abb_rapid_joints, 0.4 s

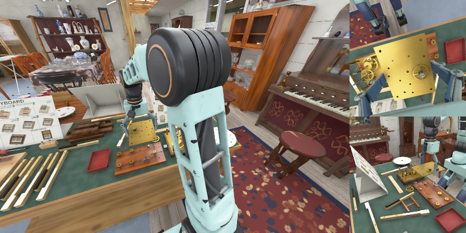R joints -10 16 2 97 -1 68 15, 486 96 182, 0 0 -100, 6 100 0, 129. Torso joints 230. Base. Camera 2 103 603, 76 -30 -58, -37 -93 0
MoveAbsJ [-10.2,15.6,1.9,96.6,-0.5,68.0,15.5], vmax, fine, tool0;
g_MoveTo 129.0;
Set_torso [230.0];
Set_base [0.0,0.0,0.0];

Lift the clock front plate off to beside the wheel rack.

MoveAbsJ [-15.7,17.7,4.2,93.7,-1.1,68.6,23.1], vmax, fine, tool0;
g_MoveTo 116.5;
Set_base [-0.2,0.0,0.0];
